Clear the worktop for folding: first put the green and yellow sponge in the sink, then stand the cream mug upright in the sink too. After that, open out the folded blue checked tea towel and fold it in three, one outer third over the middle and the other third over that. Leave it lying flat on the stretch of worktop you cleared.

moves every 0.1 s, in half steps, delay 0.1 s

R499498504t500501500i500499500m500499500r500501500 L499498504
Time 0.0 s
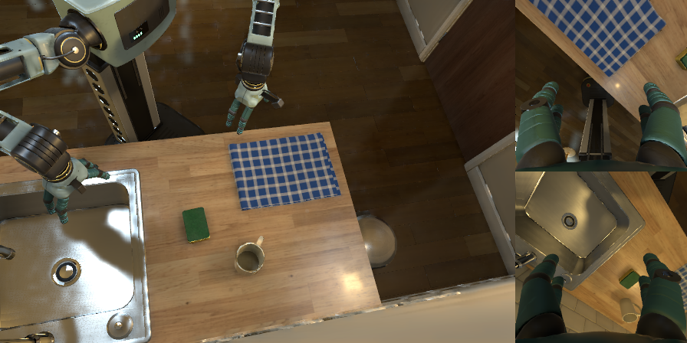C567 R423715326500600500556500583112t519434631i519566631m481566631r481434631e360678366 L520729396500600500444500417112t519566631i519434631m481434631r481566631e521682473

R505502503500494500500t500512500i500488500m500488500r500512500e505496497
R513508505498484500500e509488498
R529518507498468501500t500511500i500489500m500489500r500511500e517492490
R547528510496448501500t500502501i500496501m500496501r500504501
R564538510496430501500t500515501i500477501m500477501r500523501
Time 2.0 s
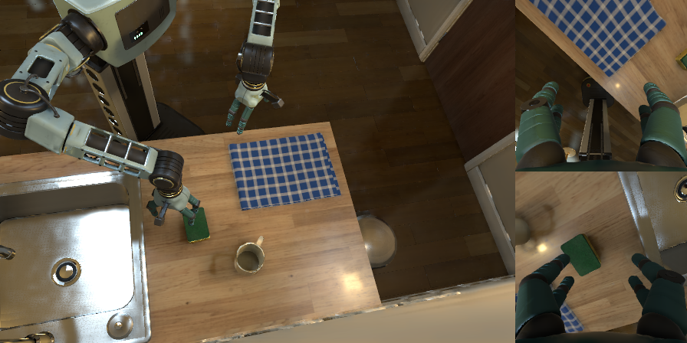C567 R475754327501599487402504517084t519450631i519550631m481549631r481451631e403672353 L520729396500600500444500417112t519566631i519434631m481434631r481566631e521682473

R562556499493430504500
R547542501495446503500
R529526501496466501500
R514510501
hold
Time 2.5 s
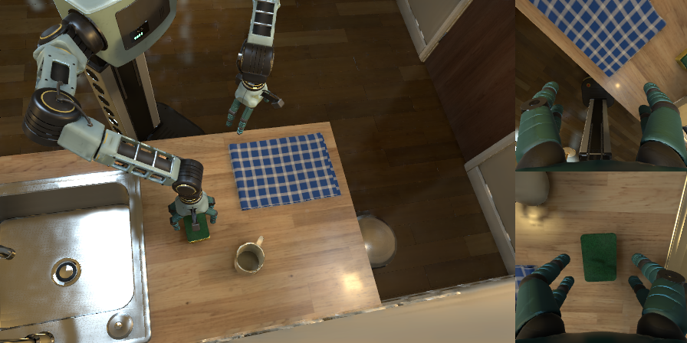C567 R486764327504599484403500476084t519450631i519550631m481549631r481451631e416677353 L520729396500600500444500417112t519566631i519434631m481434631r481566631e521682473

hold
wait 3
R499498504
R499496506
hold
hold
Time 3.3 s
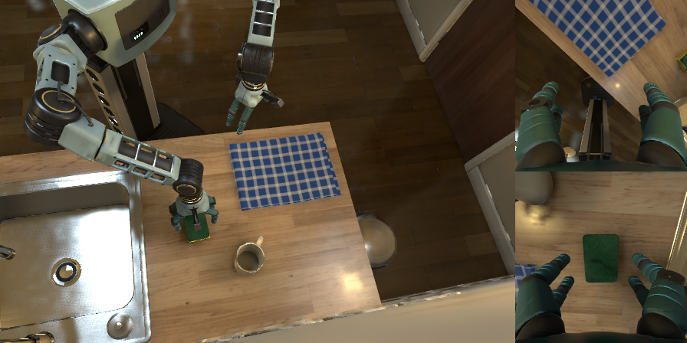C567 R487764327504599483403500475084t519450631i519550631m481549631r481451631e416677353 L520729396500600500444500417112t519566631i519434631m481434631r481566631e521682473

hold
R500512502t500501500i500499500m500499500r500501500
R500526502t500504500i500493500m500493500r500507500
R498548501t500503500i500498500m500498500r500502500e514528493
R498562501t500504500i500494500m500494500r500505500
R498562501t500501500i500501500m500501500r500499500
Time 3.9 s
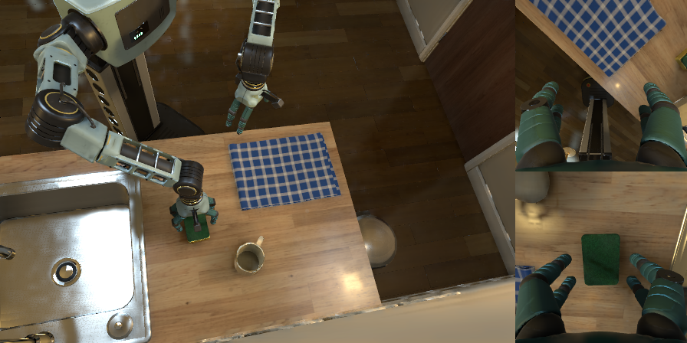C567 R487767327504599483403500475077t519453631i519546631m481546631r481454631e418678352 L520729396500600500444500417112t519566631i519434631m481434631r481566631e521682473

R500550502
R500530502t500499500
hold
hold
Rt500506500i500494500m500494500r500506500
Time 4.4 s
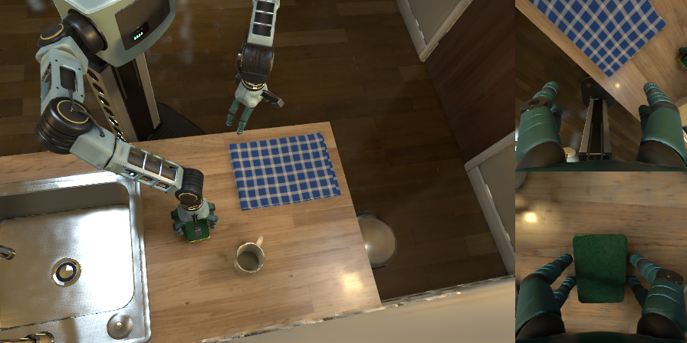C567 R487777326504599484403500475077t519453631i519547631m481546631r481454631e420683351 L520729396500600500444500417112t519566631i519434631m481434631r481566631e521682473

Rt500512500i500488500m500488500r500512500
Rt500512500
Rt500512500i500488500m500488500r500512500
Rt500502500i500497500m500497500r500503500
Rt500505499i500491499m500491499r500509499
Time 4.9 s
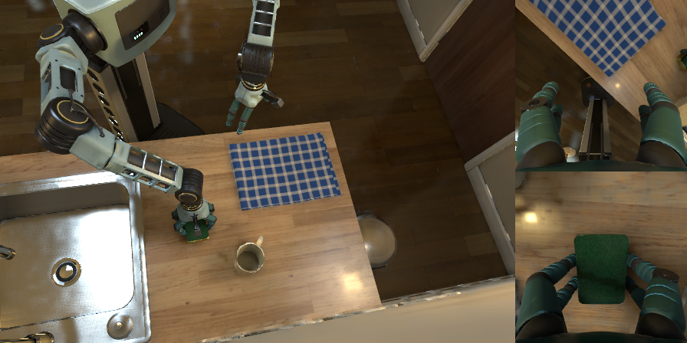C567 R487777326504599483403500475057t519464631i519538631m481537631r481463631e420683351 L520729396500600500444500417112t519566631i519434631m481434631r481566631e521682473

Rt500509499i500485498m500485498r500514498
Rt500510498i500484497m500484497r500515497
Rt500510498i500485497m500485497r500514497
Rt500510498i500486497m500486497r500514497
Rt500509499i500487498r500513498
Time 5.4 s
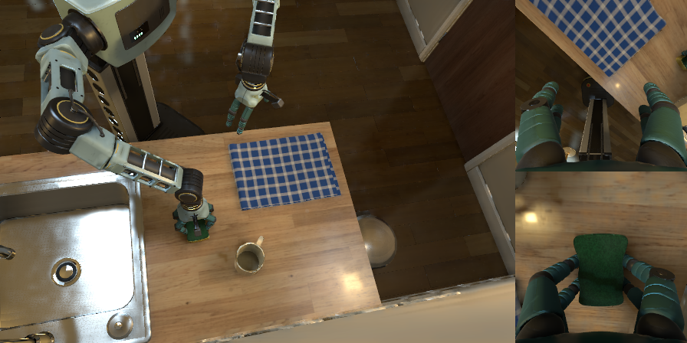C567 R487777326504599483403500475044t519470630i519530630m481529630r481470630e420683351 L520729396500600500444500417112t519566631i519434631m481434631r481566631e521682473

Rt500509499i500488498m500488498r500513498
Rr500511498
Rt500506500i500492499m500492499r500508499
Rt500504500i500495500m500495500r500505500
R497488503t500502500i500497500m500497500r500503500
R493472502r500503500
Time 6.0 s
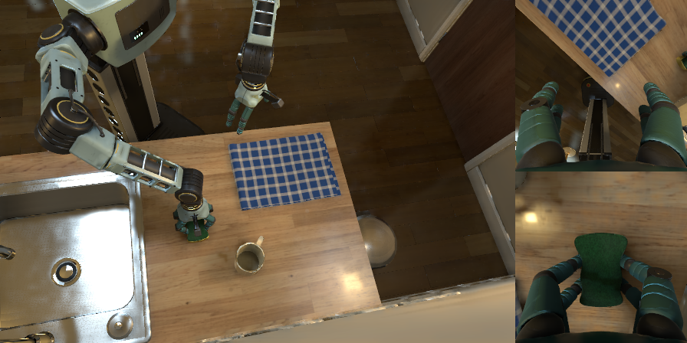C567 R487777326504599483403500475038t519474631i519527631m481527631r481473631e420683351 L520729396500600500444500417112t519566631i519434631m481434631r481566631e521682473

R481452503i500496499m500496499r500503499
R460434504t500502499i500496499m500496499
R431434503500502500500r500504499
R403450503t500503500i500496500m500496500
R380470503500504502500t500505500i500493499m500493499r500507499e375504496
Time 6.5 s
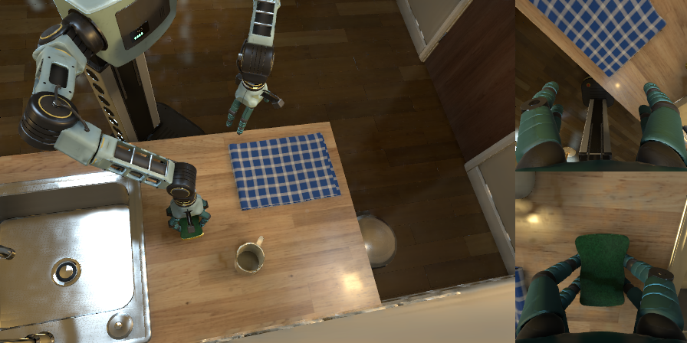C567 R481768326505598483403501475044t519471631i519531631m481530631r481469631e412678351 L520729396500600500444500417112t519566631i519434631m481434631r481566631e521682473

R366484502501506502500t500509499i500487498m500487498r500512498
R369492505501506502500t500511498i500483497m500483497r500516497
R384496504501506502500t500508498i500487497m500487497r500513497
R396498505t500505499i500491498m500491498r500509498e380606518
R412500505i500494499m500494499r500506499e390682528
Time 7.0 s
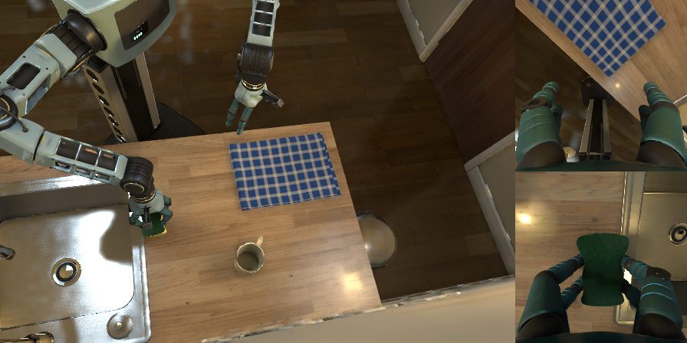C567 R456764326505598483402501478036t519474631i519527631m481527631r481473631e382683352 L520729396500600500444500417112t519566631i519434631m481434631r481566631e521682473

R424506506500502502500t500503499i500495499m500495499r500504499e420718542
R431510505i500496499m500496499e450690551
R425512504499504504500t500503499i500496499m500496499r500504499
R414512499499506504500t500503500r500504500
R392516496499506504500t500503500i500495500m500495500
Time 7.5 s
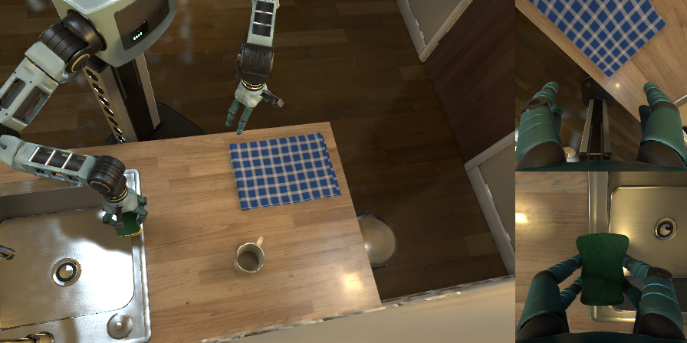C567 R440765326506598483402502479041t519473631i519529631m481529631r481471631e365721361 L520729396500600500444500417112t519566631i519434631m481434631r481566631e521683473

R374524493499506504500r500504500
R362530490499508504500i500495499m500495499
R368542492
R384560494499506504500
R402584496t500504499
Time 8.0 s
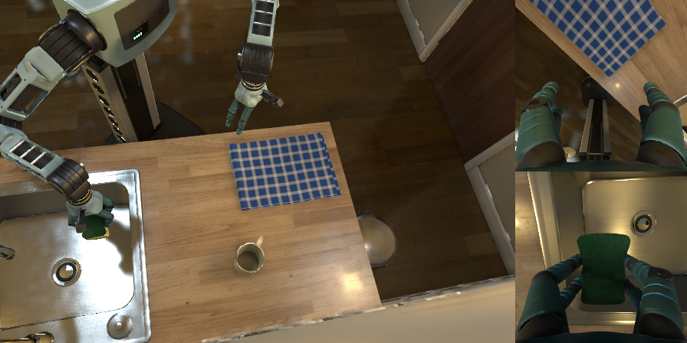C567 R416770324505598483401502483044t519471631i519531632m481531632r481469632e355735379 L520729396500600500444500417112t519566631i519434631m481434631r481566631e521683473

R419602496
R435616498r500505499
R451624498r500506499
R467630502t500505500i500492499m500492499r500507499
R481632503i500491499m500491499r500509499
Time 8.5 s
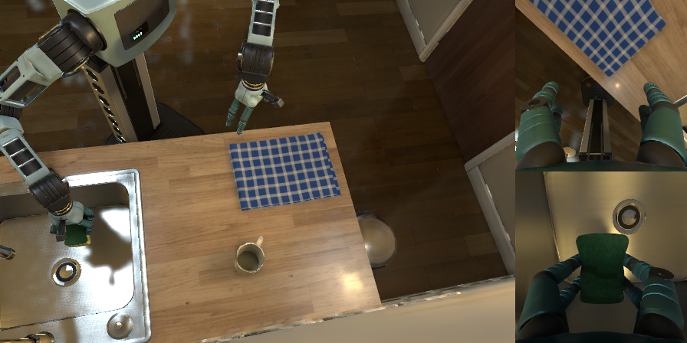C567 R400791323504599484401501484044t519471631i519531631m481531632r481469632e350739392 L520729396500600500444500417112t519566631i519434631m481434631r481566631e521683473

R491622504t500506499r500509498
R495604503t500505499i500492499m500492499r500508499e522526503
R497580503i500493499m500494499r500506499
R497554503t500504499i500494499
R497532503r500505499
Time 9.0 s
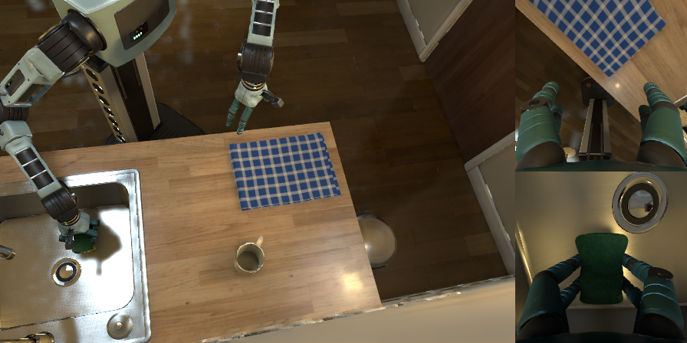C567 R398815323503599484401500484042t519472631i519530632m481530632r481470632e353744393 L520729396500600500444500417112t519566631i519434631m481434631r481566631e521682473

Rt500503499i500495499m500495499
hold
R499500504r500505499
hold
Rt500506499i500492499m500492499r500507499
Ri500491499m500491499r500508499
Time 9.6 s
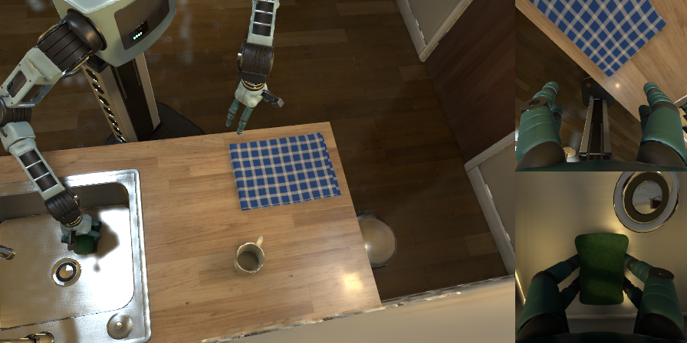C567 R398819323503598483401500484044t519472631i519531632m481531632r481469632e354745394 L520729396500600500444500417112t519566631i519434631m481434631r481566631e521682473

Rt500501500i500496499m500496499r500504499
Rt500492500i500505500m500505500r500494500
Rt500486500i500511500m500512500r500488500
Rt500488499i500511499m500511499r500488499
Rt500491499i500509499m500509499r500491499
Rt500497500i500504500m500504500r500496500
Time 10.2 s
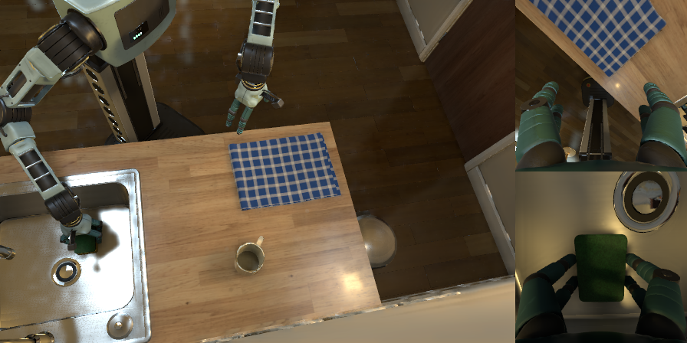C567 R398819323503598483401500484067t519458631i519541631m481541631r481458631e354745394 L520729396500600500444500417112t519566631i519434631m481434631r481566631e521682473

Ri500501500m500501500r500499500
Rr500501500
Rt500501500i500499500m500499500
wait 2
R500484502t500492500i500508500m500507500r500492500
R501464502
R503432503
R508406502t500496500i500505500m500506500r500495500
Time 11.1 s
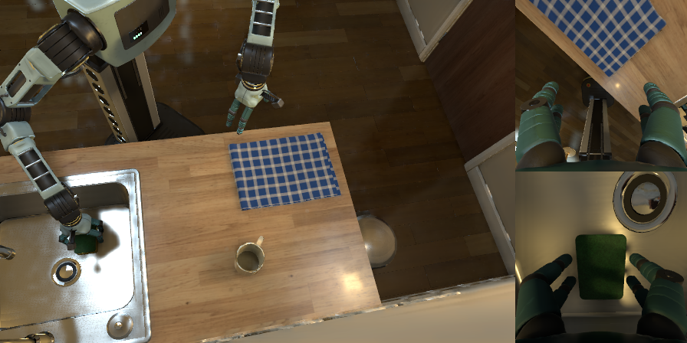C567 R397817323503598483401500484081t519451631i519548631m481548631r481452631e353744394 L520729396500600500444500417112t519566631i519434631m481434631r481566631e521682473

R516384504498500500500t500492500i500508500m500509500r500492500e485480494
R523372506496500499500t500493500e490482491
R533368510494500500500e495486488
R539368510492500500500
R549374510490500500500
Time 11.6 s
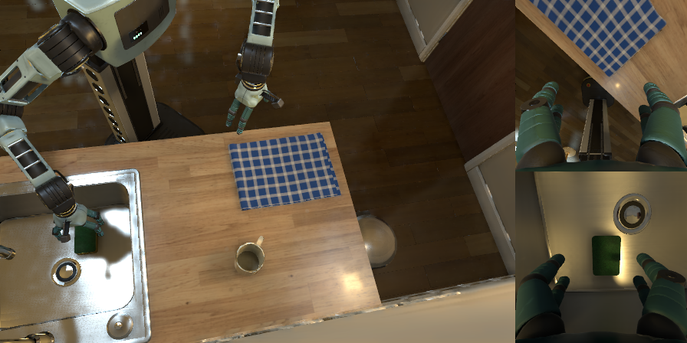C567 R401794324503598481401500484099t519442631i519557631m481557631r481443631e350740393 L520729396500600500444500417112t519566631i519434631m481434631r481566631e521682473

R559382511490500498500
R577398507488500497500
R594416505486500499500
R611432501484500498500
R624444500484500496500
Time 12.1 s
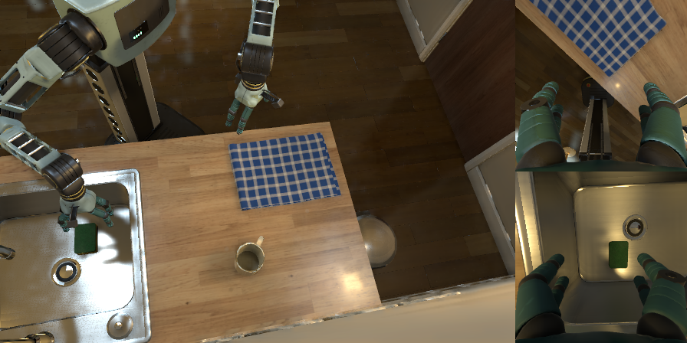C567 R414771325504596473401500484100t519442631i519558631m481558631r481442631e353737384 L520729396500600500444500417112t519566631i519434631m481434631r481566631e521682473

R630450501484500496500
R628452501484498496500
R611456501486498497500
R592464502489498495500e554404425
R574470500491500496500e551428445
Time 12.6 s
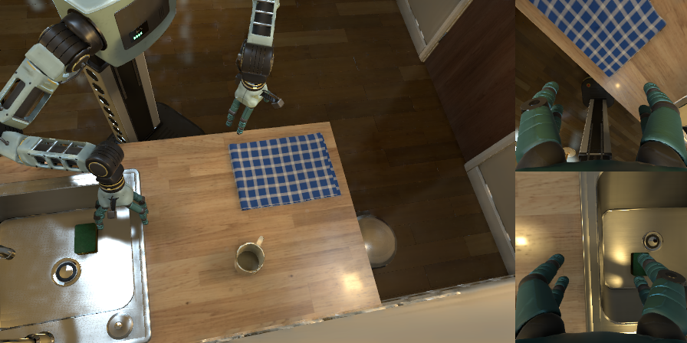C567 R441761324505592462401499484100t519442631i519558631m481558631r481442631e364724362 L520729396500600500444500417112t519566631i519434631m481434631r481566631e521682473

R575470498489502495500e567494461
R594466495487502495500e600556471
R618464496485500494500e631584479
R637466497484498496500e645564480
R641472496483496496500e643526482
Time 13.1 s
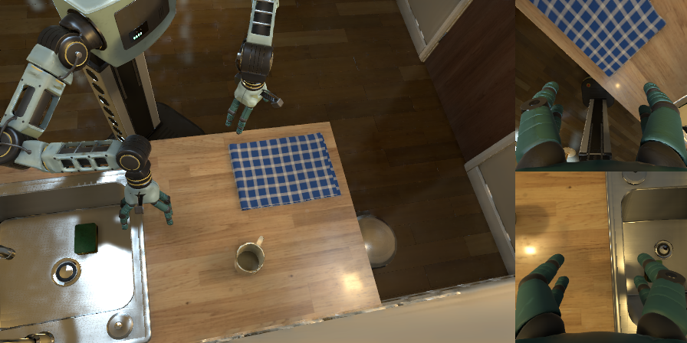C567 R458755323506589455401500486100t519442631i519558631m481558631r481442631e381723354 L520729396500600500444500417112t519566631i519434631m481434631r481566631e521682473

R642478492483498496500e632494483
R639484489483498496500e625474488
R637488487483498496500e621464495
R635490486483498496500e619456503
R636488484483498496500e620456513
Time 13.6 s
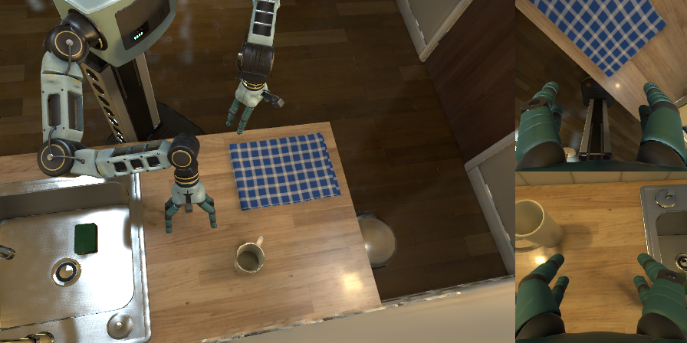C567 R488751320508583445401499485100t519442631i519558631m481558631r481442631e409724351 L520729396500600500444500417112t519566631i519434631m481434631r481566631e521682473

R633488486483498496500e619460526
R629488487483498496500e619458536
R612490489485498494500
R586492493489498495500
R556496497493498496500
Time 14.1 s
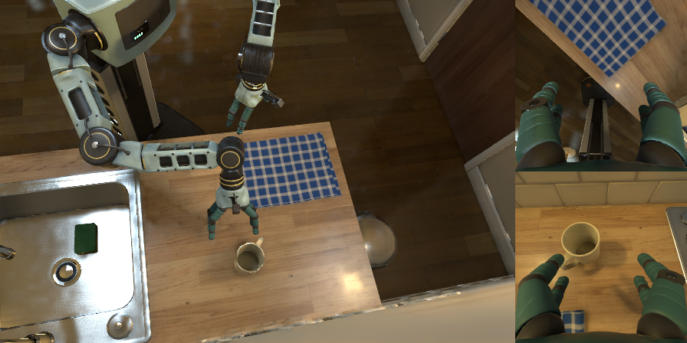C567 R515749316508577436401499485100t519442631i519558631m481558631r481442631e434715356 L520729396500600500444500417112t519566631i519434631m481434631r481566631e521682473

R529498501
hold
hold
hold
hold
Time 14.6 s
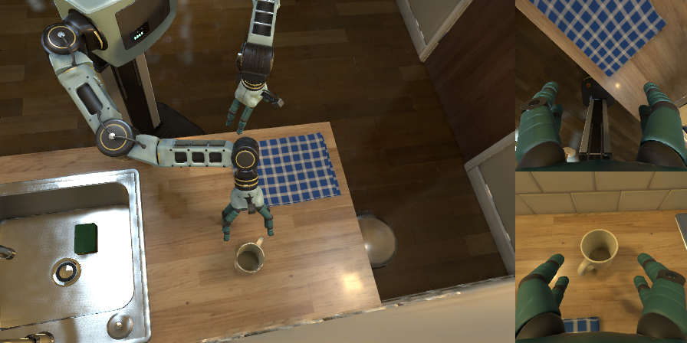C567 R523748315510575434401500485100t519442631i519558631m481558631r481442631e441713360 L520729396500600500444500417112t519566631i519434631m481434631r481566631e521682473

hold
hold
R500508494t500503501i500496501m500496501r500504501
R502520482t500510501i500485502m500485502r500515502
R504538468t500505501i500493501m500493501r500507501
R507550456t500512501i500482501m500482501r500518501e521500515
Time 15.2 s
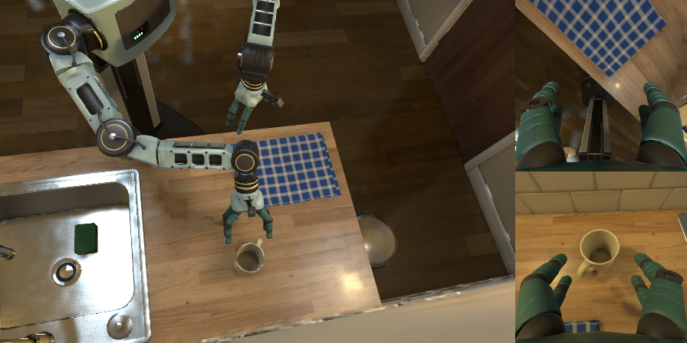C567 R523750313510575434401500485087t519448632i519551633m481551633r481449633e441713360 L520729396500600500444500417112t519566631i519434631m481434631r481566631e521682473

R506558450t500495499i500507498m500507498r500493498e526498519
R509556449
R505548456i500512498r500488498
R501546461t500504499i500496499m500496499r500499500
R500532473t500511500i500489500m500489500
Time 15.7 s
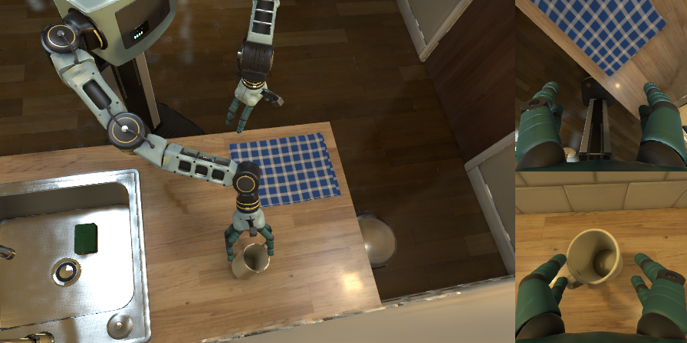C567 R525761304511575435401500484094t519444631i519554631m481554631r481441630e446714364 L520729397500600500444500417112t519566631i519434631m481434631r481566631e521682473

Rt500512500i500488500m500488500r500504501
Rt500512500i500488500m500488500
R495498505t500501500i500499500m500499500r500504501
R495500505t500503500i500493500m500493500r500513502
Rr500512502
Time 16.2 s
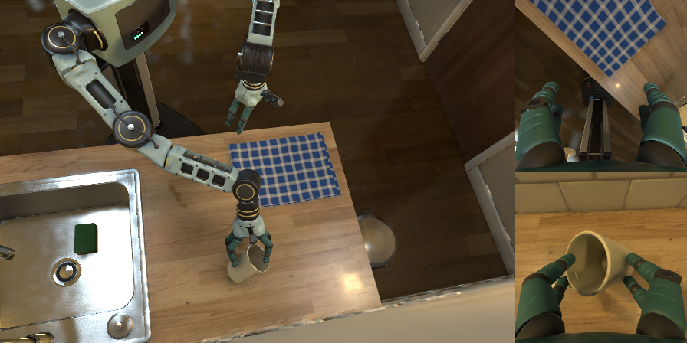C567 R525764301510575434401500485070t519456631i519542631m481542631r481444631e449714366 L520729396500600500444500417112t519566631i519434631m481434631r481566631e521682473

Rt500506500i500491500m500491500r500514501
hold
Rt500504500
hold
hold
hold
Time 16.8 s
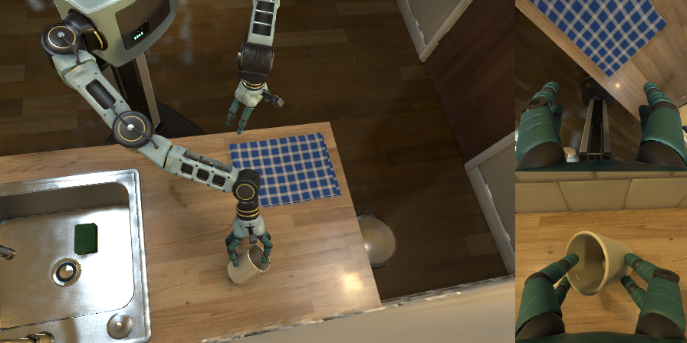C567 R525764301510575434401500485061t519462631i519539631m481538631r481449631e449715366 L520729396500600500444500417112t519566631i519434631m481434631r481566631e521682473

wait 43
R494498500501500496500
R492498498504500493500
R487498495507500487500
R483496494511500482500
R478498490514500477500
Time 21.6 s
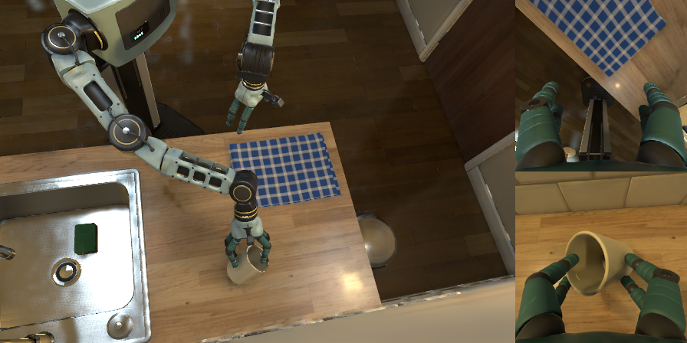C567 R525764301514576436401505485061t519462631i519539631m481537631r481449631e446715364 L520729396500600500444500417112t519566631i519434631m481434631r481566631e521682473

R477498486517500471500
R475500485520500470500
R473502485520500468500
R473504485520500468500
R473506483520500468500
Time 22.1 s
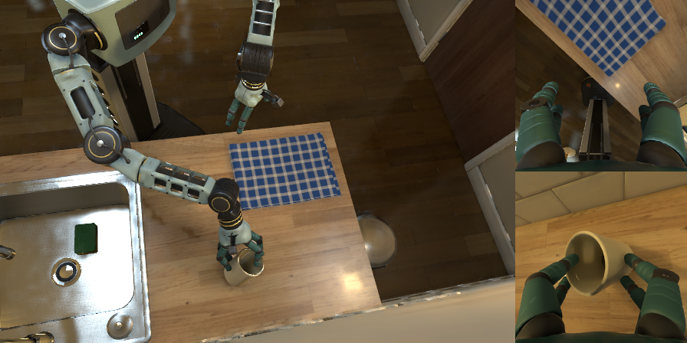C567 R520763298530579446405527487060t519462631i519539631m481537631r481448631e434717356 L520729396500600500444500417112t519566631i519434631m481434631r481566631e521682473

R475508484520500468500
R475510485520500470500
R477510486519500472500
R479512486519500474500
R482512489516500475500
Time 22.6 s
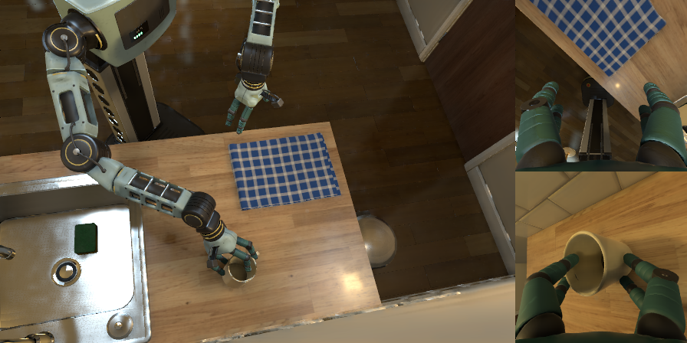C567 R516764295547577457413549492059t519462631i519538631m481536631r481447631e421720352 L520729396500600500444500417112t519566631i519434631m481434631r481566631e521682473

R483512492514500479500
R487512493511500482500
R489510495510500486500
hold
hold
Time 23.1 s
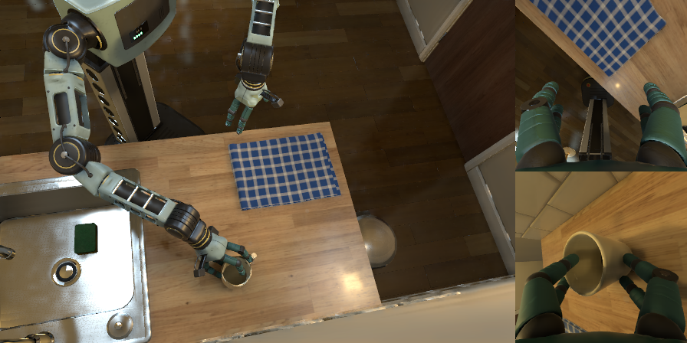C567 R513766294558573465421562497058t519462631i519537631m481535631r481447631e414722351 L520729396500600500444500417112t519566631i519434631m481434631r481566631e521682473

R498504500
hold
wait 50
R500498502
hold
hold
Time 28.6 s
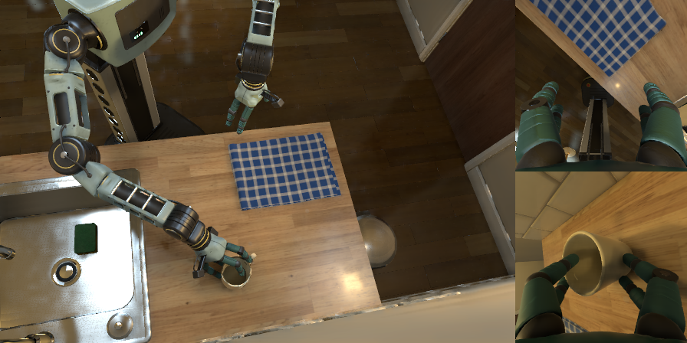C567 R513766293558573465421562498058t519462631i519537631m481535631r481446631e414722351 L520729396500600500444500417112t519566631i519434631m481434631r481566631e521682473

hold
R499498504
hold
hold
hold
R499498504
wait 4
Rt500498500i500498500m500501500r500510501
Rt500493500i500505500m500508500r500506501
Rt500487500i500512500m500515500r500502500
Rt500488500i500513500m500516500r500501500
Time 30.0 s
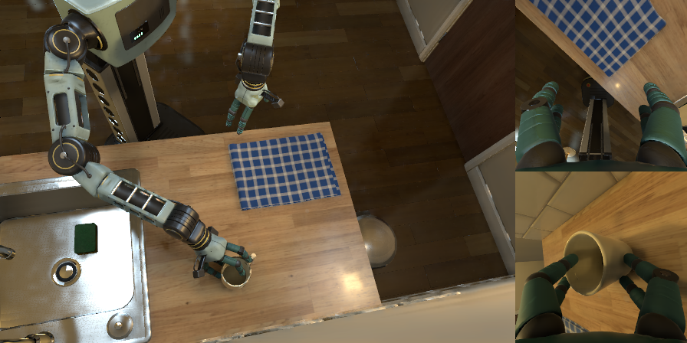C567 R513766294558573465421562498063t519460631i519539631m481536631r481448631e414722351 L520729396500600500444500417112t519566631i519434631m481434631r481566631e521682473

Ri500511500r500500501
Ri500506499r500501500
hold
hold
hold
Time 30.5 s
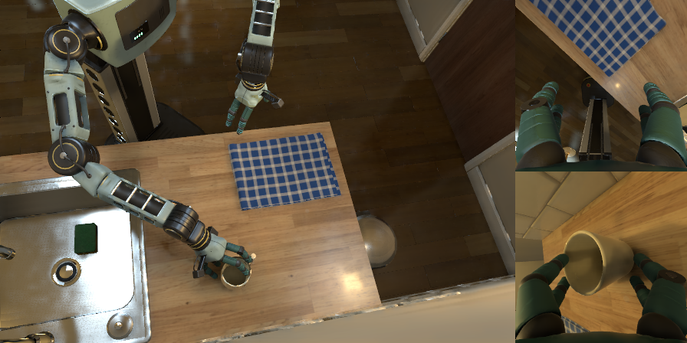C567 R513766294559573465421562498088t519448631i519552631m481552631r481447631e414722351 L520729396500600500444500417112t519566631i519434631m481434631r481566631e521682473

R498492501t500494500i500506501m500506500r500495501
R498484501i500506501
R500470502495500505500i500504500r500494500
R501460504491502510500r500498500
R504462507485504519500t500499500
R508470510481504528500
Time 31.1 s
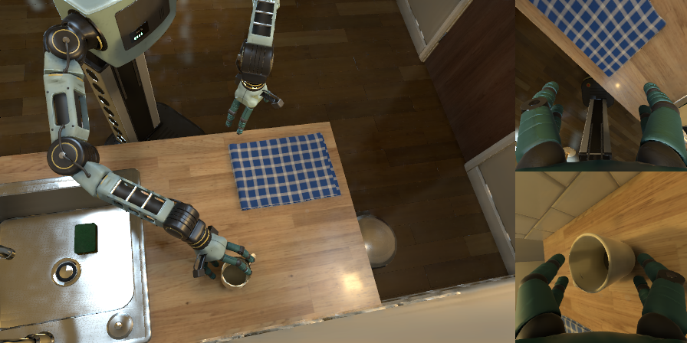C567 R513762293557574463420560497099t519443631i519558631m481558631r481441631e414720350 L520729396500600500444500417112t519566631i519434631m481434631r481566631e521682473

R510478511475506535500
R508480508474506537500
R508482508472508538500
R508482510472508538500
R508484510472508538500
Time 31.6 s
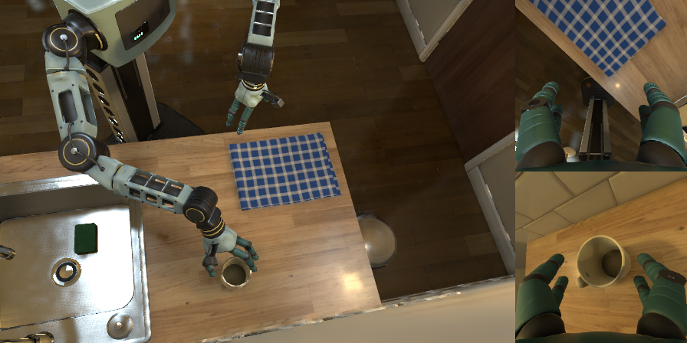C567 R514758294538578450408539492100t519442631i519558631m481558631r481441631e422717351 L520729396500600500444500417112t519566631i519434631m481434631r481566631e521682473

R508484510472506538500
R508484510472506538500
R508484510472506536500
R506486510478506532500
R504488507482506522500
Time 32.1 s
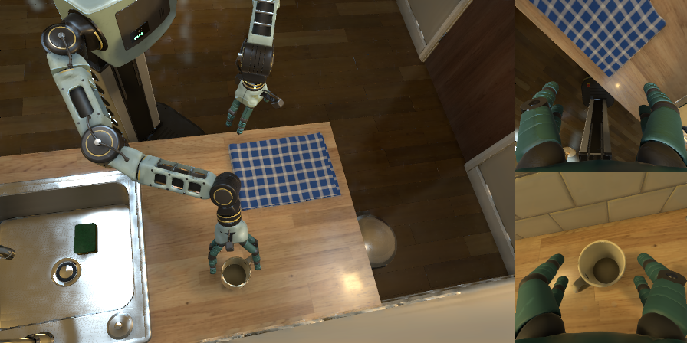C567 R516755295514573433401511491100t519442631i519558631m481558631r481441631e434713356 L520729396500600500444500417112t519566631i519434631m481434631r481566631e521682473

R500494506488504514500
hold
hold
hold
hold
